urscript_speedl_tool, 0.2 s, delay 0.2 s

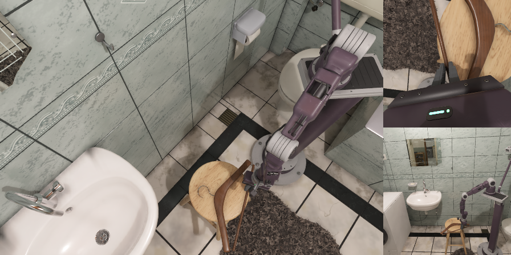R 230 1191 215, -13 99 -11, -95 -9 31, 12. Camera 1658, -3 91 41, 100 3 0

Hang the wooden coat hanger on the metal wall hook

speedl(in_tool([0.003, 0.005, -0.024, -0.01, 0.00, 0.02]), a=5)
rq_move(194)
